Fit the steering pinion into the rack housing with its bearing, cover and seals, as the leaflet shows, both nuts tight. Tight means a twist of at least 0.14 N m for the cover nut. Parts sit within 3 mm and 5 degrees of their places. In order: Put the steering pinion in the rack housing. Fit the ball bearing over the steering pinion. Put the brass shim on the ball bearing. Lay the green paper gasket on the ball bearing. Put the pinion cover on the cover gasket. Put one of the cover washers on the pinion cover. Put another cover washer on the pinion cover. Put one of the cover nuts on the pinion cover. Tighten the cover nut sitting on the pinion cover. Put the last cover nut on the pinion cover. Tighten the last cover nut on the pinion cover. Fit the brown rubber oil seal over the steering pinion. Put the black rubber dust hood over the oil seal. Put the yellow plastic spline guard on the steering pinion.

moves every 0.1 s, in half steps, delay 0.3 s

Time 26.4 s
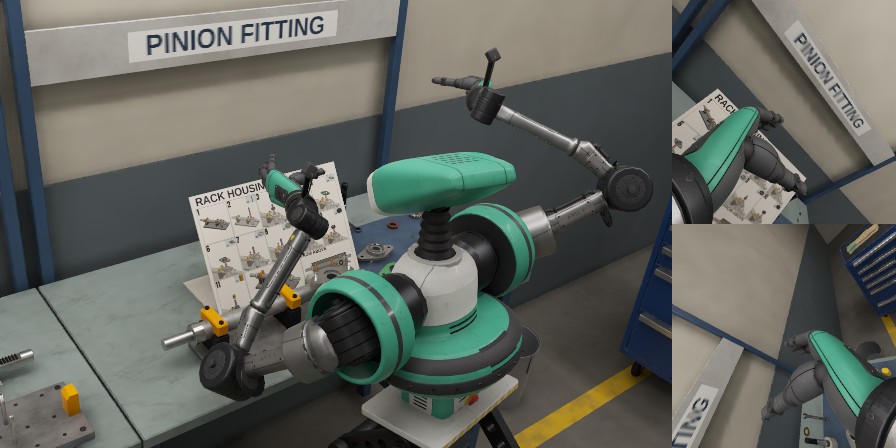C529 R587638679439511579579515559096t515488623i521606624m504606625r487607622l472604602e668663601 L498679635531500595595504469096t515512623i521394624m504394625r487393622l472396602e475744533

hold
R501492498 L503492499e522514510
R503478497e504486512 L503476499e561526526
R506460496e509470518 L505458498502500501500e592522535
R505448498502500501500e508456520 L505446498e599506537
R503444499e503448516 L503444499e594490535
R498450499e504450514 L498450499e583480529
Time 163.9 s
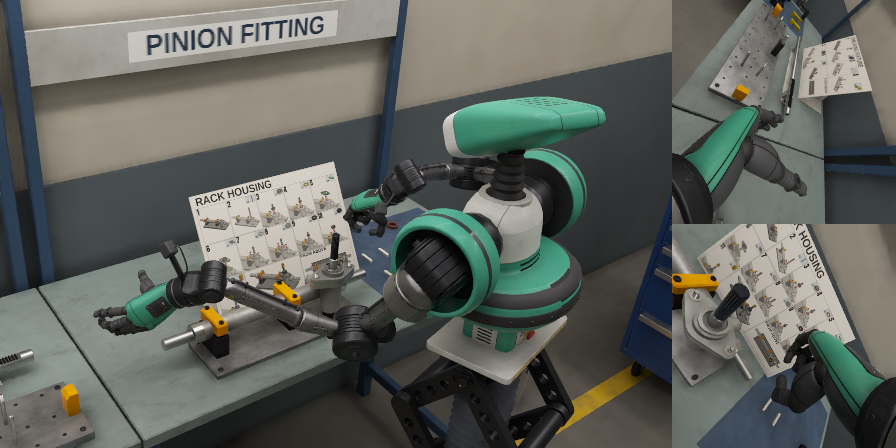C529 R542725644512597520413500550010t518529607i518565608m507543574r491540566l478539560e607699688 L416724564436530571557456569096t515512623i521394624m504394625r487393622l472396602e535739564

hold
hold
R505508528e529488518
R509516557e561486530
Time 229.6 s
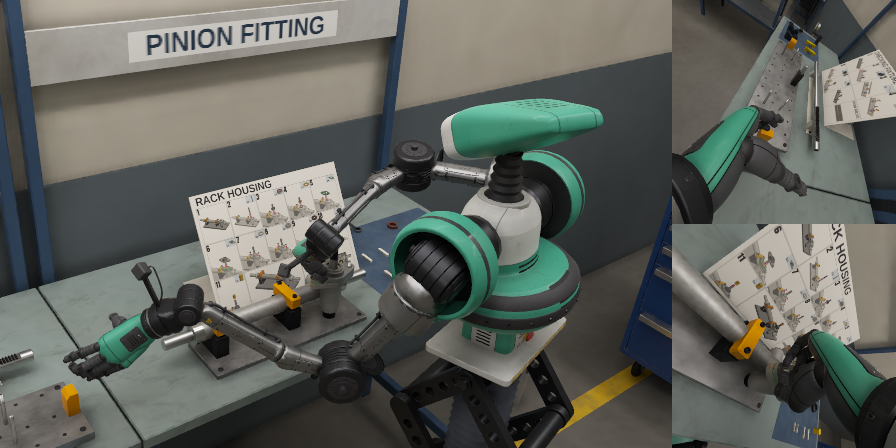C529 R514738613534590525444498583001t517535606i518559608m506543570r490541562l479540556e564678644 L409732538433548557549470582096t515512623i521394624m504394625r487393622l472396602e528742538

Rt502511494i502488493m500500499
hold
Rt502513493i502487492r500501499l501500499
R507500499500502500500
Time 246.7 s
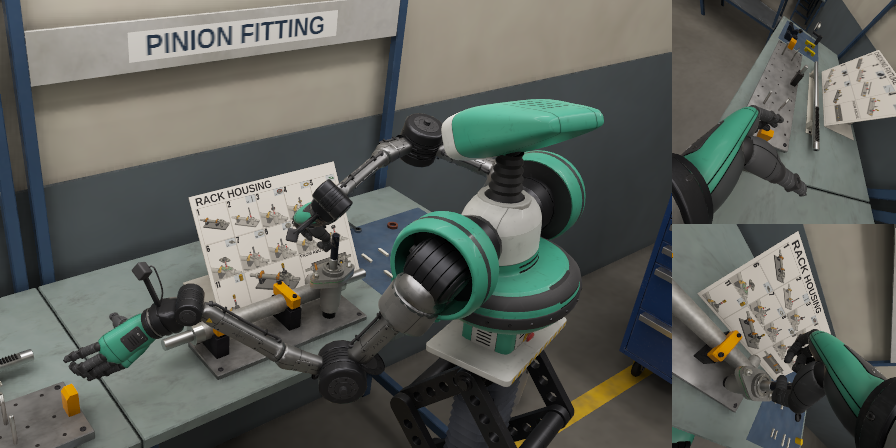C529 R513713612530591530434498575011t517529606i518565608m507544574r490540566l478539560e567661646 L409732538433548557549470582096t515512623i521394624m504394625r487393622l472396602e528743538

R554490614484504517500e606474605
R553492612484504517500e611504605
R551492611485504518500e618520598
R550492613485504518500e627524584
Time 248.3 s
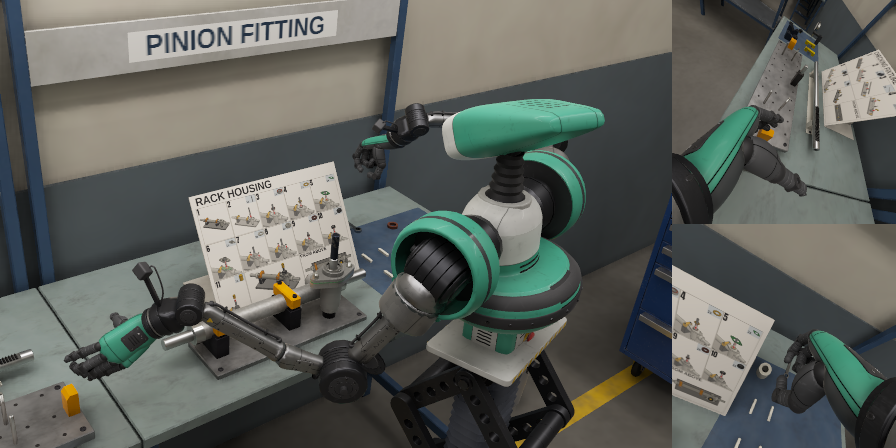C529 R541714699482598488441499581011t517528606i518565608m507544574r490540566l478539560e650671695 L409731538433548557549470582096t515512623i521394624m504394625r487393622l472396602e528743538

R459580580493502510500
R455582576492504512500
R450584572492504512500
R445586567491502511500
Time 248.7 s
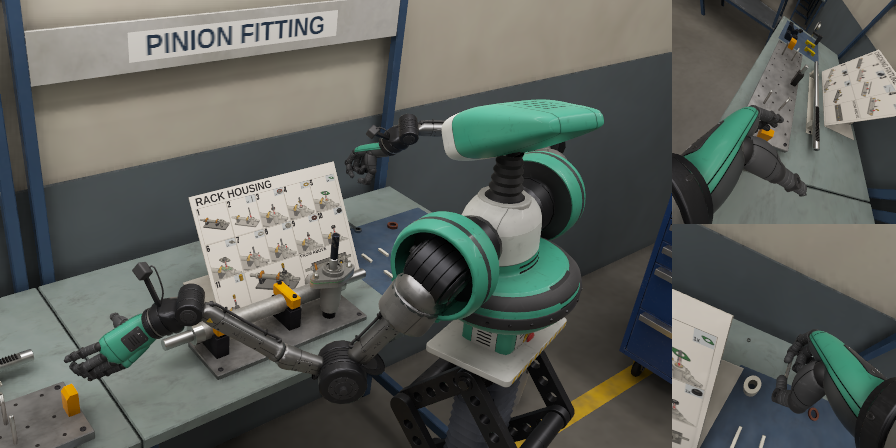C529 R537726715476596483442499581011t517528606i518565608m507544574r490540566l478539560e647675696 L409732538433548557549470582096t515512623i521394624m504394625r487393622l472396602e528743538

R437586557492502512500
R427584544494502508500
R415576514498502505500
R404564483e389540469
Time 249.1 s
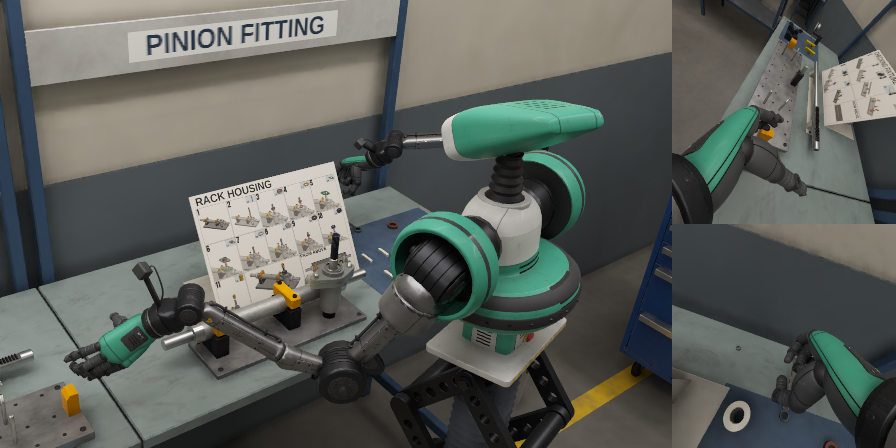C529 R528743731469593478443500582011t517528606i518565608m507544574r490540566l478539560e635681697 L409731538433548557549470582096t515512623i521394624m504394625r487393622l472396602e528743538

R398552454
R401540442
R418530443
R437518456
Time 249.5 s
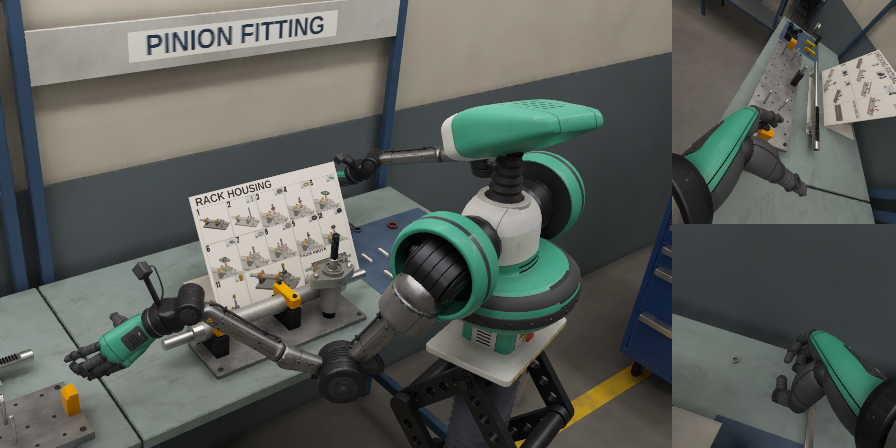C529 R512761737465590475443501582011t517528606i518565608m507544574r490540566l478539560e615691693 L409731538433548557549470582096t515512623i521394624m504394625r487393622l472396602e528743538

R463508475
hold
hold
hold
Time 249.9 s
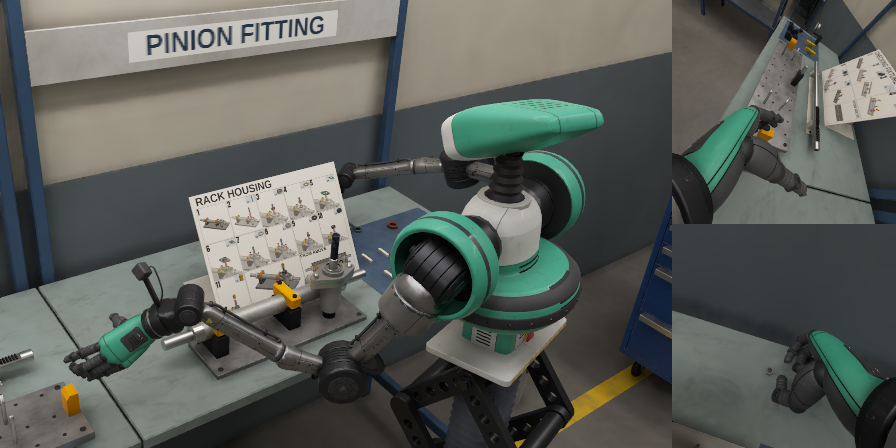C529 R496767728465590475443500582011t517528606i518565608m507544574r490540566l478539560e600696686 L409732538433548557549470582096t515512623i521394624m504394625r487393622l472396602e528743538

hold
hold
hold
R494514495
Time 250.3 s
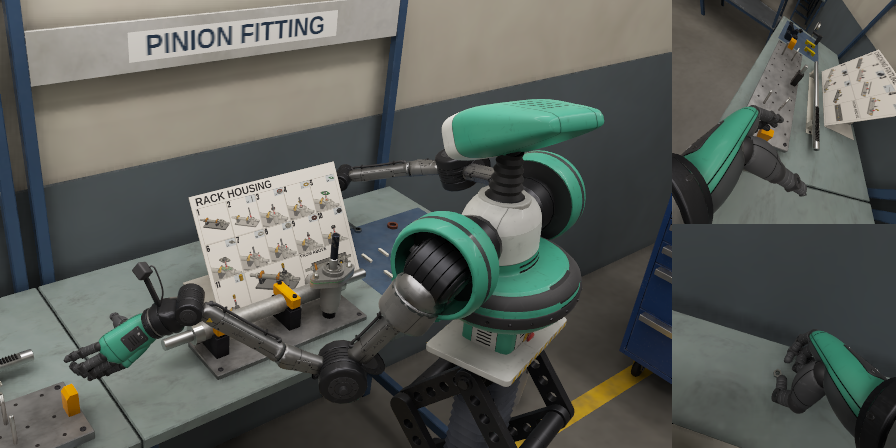C529 R494768727464590476443500582011t517528606i518565608m507544574r490540566l478539560e598697685 L409731538433548557549470582096t515512623i521394624m504394625r487393622l472396602e528743538

R486528492
R487534490
R493526497
R500514500
R500506500
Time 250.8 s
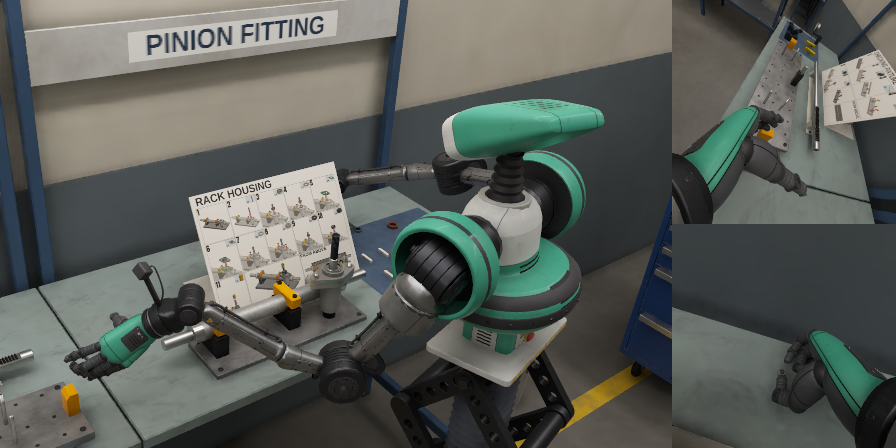C529 R492771726464590475443500582011t517528606i518565608m507544574r490540566l478539560e596699683 L409731538433548557549470582096t515512623i521394624m504394625r487393622l472396602e528743538

hold
hold
hold
R500498500t500499501
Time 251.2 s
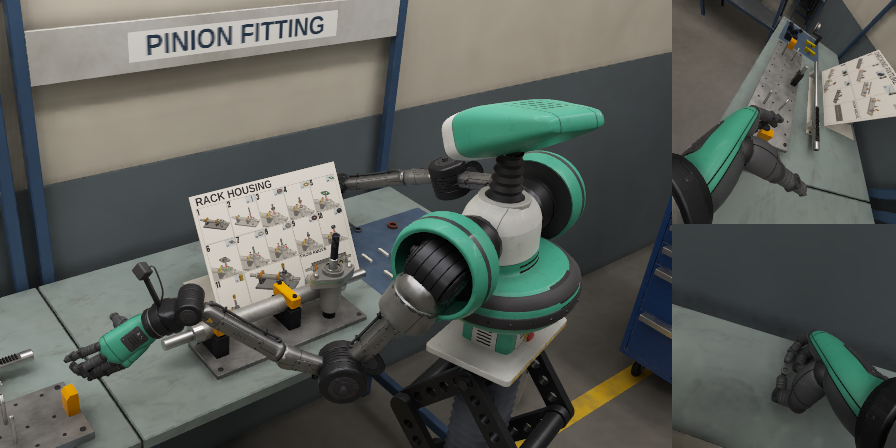C529 R492773725464590476443500582011t518529606i518565607m507544574r490540566l478539560e593701680 L409731538433548557549470582096t515512623i521394624m504394625r487393622l472396602e528743538

R502496501
R502494501
hold
hold
hold
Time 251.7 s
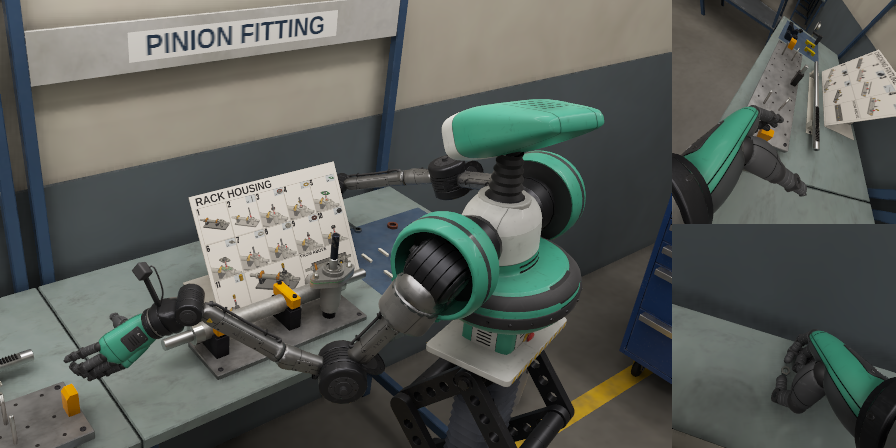C529 R491773725464590476443500582011t517528606i518565607m507544574r490540566l478539560e594701681 L409732538433548557549470582096t515512623i521394624m504394625r487393622l472396602e528743538

hold
Rt500505499i500495500
hold
hold
Rt500502500i501495500
